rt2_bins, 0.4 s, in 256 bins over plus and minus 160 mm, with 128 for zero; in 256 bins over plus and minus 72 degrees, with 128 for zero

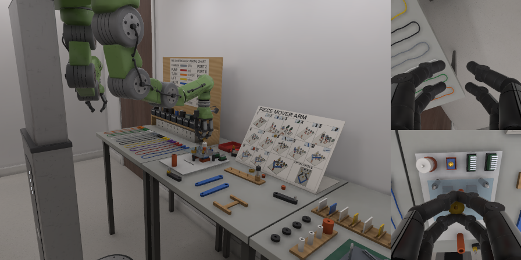R 556 -29 119, -1 -2 -100, 0 -100 2, 0, tips 19 -2 146, 18 4 146, -18 3 146, -18 -3 146. L 236 550 195, 0 0 -100, -91 43 0, 30, tips 18 23 147, 18 -23 147, -18 -23 146, -18 23 147. Base. Camera -246 -998 480, 59 76 -25, 79 -61 2

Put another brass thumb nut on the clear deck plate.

0 137 156 106 129 128 142 255 128 128 129 128 128 128 128 128 128 128 127 129 128 128 128 128 128 128 195 128 128 128 128 128 128 128 128 128 128 128 128 128 128 128
